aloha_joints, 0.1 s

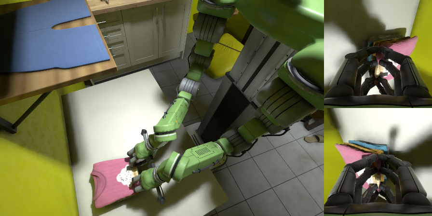R joints -43 -7 51 66 125 102 14, 531 88 75, 56 0 -83, -82 10 -56, 0, tips 18 -8 145, 18 8 144, -18 8 144, -18 -8 144. L joints 3 -29 56 88 158 97 -35, 540 192 76, 56 -9 -82, 82 -4 56, 0, tips 18 9 145, 18 -6 143, -18 -7 144, -18 9 145. Torso joints 665. Base. Camera 494 292 792, -22 -50 -84, -93 37 2
[0.050, -0.503, 0.970, 1.531, 2.749, 1.686, -0.611, 0.00, 0.018, 0.009, 0.145, 0.018, -0.006, 0.143, -0.018, -0.007, 0.144, -0.018, 0.009, 0.145, -0.749, -0.122, 0.898, 1.153, 2.189, 1.780, 0.241, 0.00, 0.018, -0.008, 0.145, 0.018, 0.008, 0.144, -0.018, 0.008, 0.144, -0.018, -0.008, 0.144, 0.665, 0.000, 0.000, 0.000]

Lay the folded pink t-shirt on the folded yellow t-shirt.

[0.054, -0.513, 0.964, 1.535, 2.753, 1.682, -0.613, 0.00, 0.018, -0.017, 0.129, 0.018, 0.027, 0.121, -0.018, 0.028, 0.119, -0.018, -0.027, 0.120, -0.753, -0.131, 0.895, 1.155, 2.189, 1.782, 0.246, 0.00, 0.018, 0.017, 0.129, 0.018, -0.028, 0.120, -0.018, -0.027, 0.119, -0.018, 0.028, 0.120, 0.664, 0.000, 0.000, 0.000]
